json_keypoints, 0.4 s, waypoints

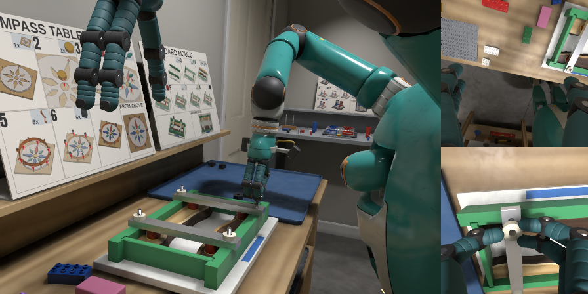R 364 -70 957, 4 5 -100, 17 98 6, 15, tips 0 -21 130, 12 13 132, -12 10 131. L 470 337 1199, 0 0 -100, 0 -100 0, 126, tips 0 75 145, 12 -74 147, -12 -74 147. Base. Camera 298 702 1218, 19 -96 -19, -98 -20 5
{"right": {"points": [359.6, -76.9, 1076.7, 361.2, -87.8, 955.9, 367.2, -53.0, 958.0], "thumb": [0.0, -20.9, 129.9], "index": [11.5, 12.7, 131.5], "middle": [-11.5, 10.3, 131.5]}, "left": {"points": [469.9, 336.8, 1319.1, 470.2, 263.7, 1199.2, 469.8, 409.8, 1199.1], "thumb": [0.0, 75.1, 145.5], "index": [11.5, -74.1, 146.5], "middle": [-11.5, -74.1, 146.5]}, "base": [0.0, 0.0, 0.000]}

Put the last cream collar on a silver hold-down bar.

{"right": {"points": [360.8, -76.4, 1074.0, 363.0, -80.9, 953.6, 366.5, -60.1, 954.8], "thumb": [0.0, -16.5, 127.9], "index": [11.5, 8.7, 129.1], "middle": [-11.5, 7.2, 130.1]}, "left": {"points": [469.8, 336.6, 1319.2, 470.1, 263.5, 1199.3, 469.7, 409.6, 1199.1]}, "base": [0.2, 0.3, 0.000]}
